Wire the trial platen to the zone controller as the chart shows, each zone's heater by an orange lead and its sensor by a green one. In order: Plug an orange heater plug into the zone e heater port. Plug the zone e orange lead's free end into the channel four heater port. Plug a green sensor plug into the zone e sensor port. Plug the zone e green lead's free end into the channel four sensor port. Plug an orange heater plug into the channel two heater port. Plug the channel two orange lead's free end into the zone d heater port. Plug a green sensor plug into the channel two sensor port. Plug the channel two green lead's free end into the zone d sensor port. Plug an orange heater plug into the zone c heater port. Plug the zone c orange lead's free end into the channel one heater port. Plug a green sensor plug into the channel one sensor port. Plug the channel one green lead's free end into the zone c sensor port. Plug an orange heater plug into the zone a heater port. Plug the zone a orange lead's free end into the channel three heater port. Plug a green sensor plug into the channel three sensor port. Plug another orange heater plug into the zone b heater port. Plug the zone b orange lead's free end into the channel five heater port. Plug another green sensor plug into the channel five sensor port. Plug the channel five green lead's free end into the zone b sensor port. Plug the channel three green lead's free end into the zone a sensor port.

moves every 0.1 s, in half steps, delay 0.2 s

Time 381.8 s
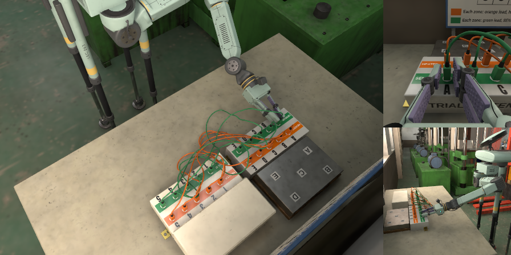C559 R578729402558521421420500441021e511675524

R497500507
R490498514
R479490526
R470480535
R471474539
R473472535
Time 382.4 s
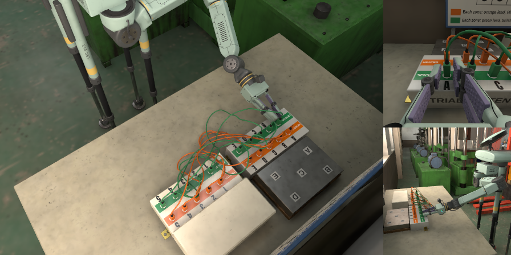C559 R576728405558521421420500440021e508674527

R481476525
R490484514
R497492507
hold
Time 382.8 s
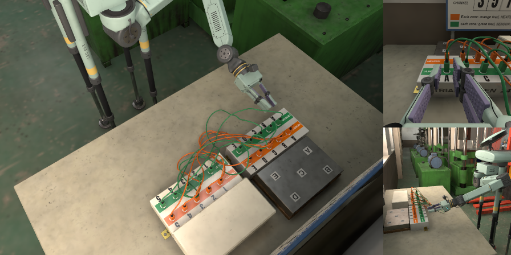C559 R570723413558521422420500440021e502669534

hold
hold
R497498502499500498540
R493494507499500498540
R487486516500502500540
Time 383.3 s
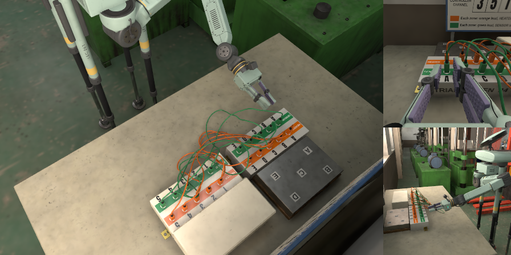C559 R570722413558521421420500441021e501668535

R481480522501506502540
R476474521501514502540
R473472518500522500540
R474474515500526500540
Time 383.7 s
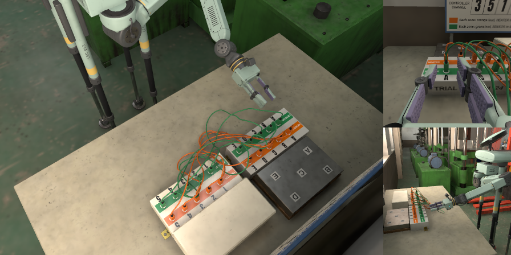C559 R567719416557521420419500442041e497668539

R477476513501526502540
R480476509503526501540
R478476507502526499540
R476474507500526500535
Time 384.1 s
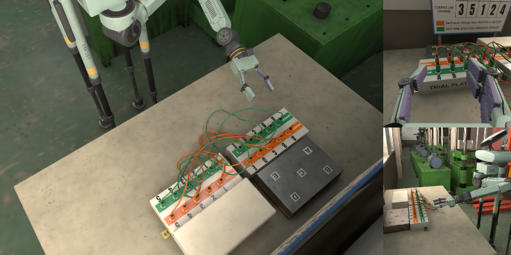C559 R562714420542522412410500457076e491679549

R476472507501526502500
R473468506501524502500
R469464504500524500500
R469462504500518500500
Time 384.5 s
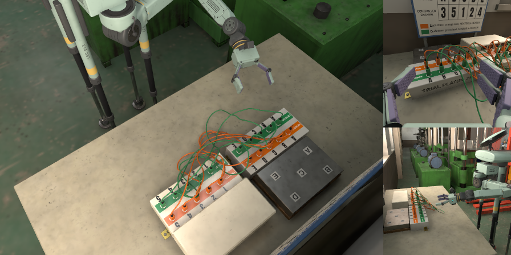C559 R557708421525524406403500474111e489693553

R473466503500512500500
R479476502500506500500
R487486499
R494494499
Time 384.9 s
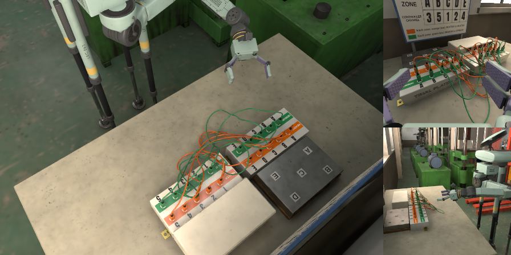C559 R551700422513524404401500487120e489696553

hold
hold
hold
hold
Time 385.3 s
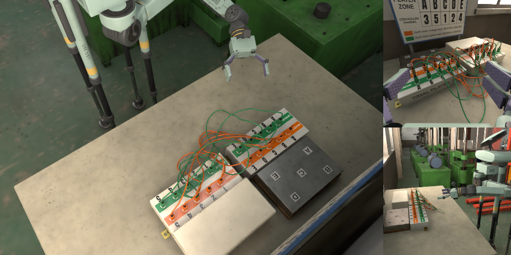C559 R549699422512524404401500488120e488695554

hold
hold
hold
hold
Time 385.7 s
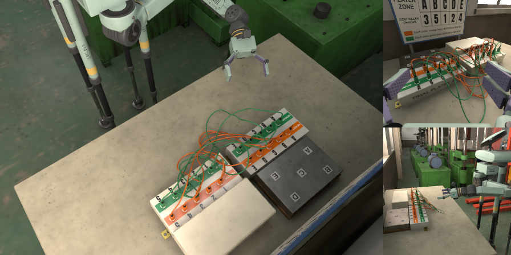C559 R549699422512524404401500488120e488695554

hold
hold
hold
hold
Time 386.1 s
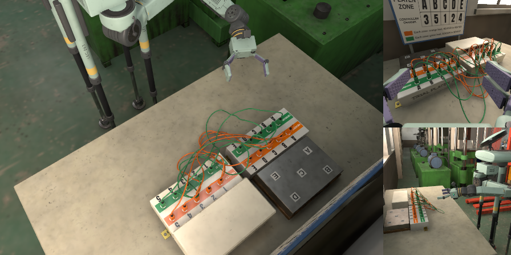C559 R549699422512524404401500488120e488695554

done
